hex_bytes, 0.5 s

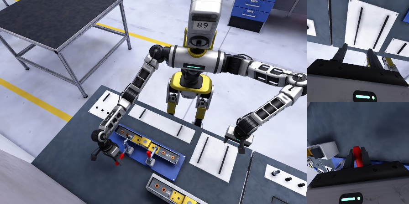R -241 995 286, 35 85 -39, -76 50 42, 21. L 360 894 342, 1 100 0, -88 0 48, 61. Base. Camera 1067, -4 82 57, 100 5 0

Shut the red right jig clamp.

8057D17B08178DA786FFF800800800800800800726800800800
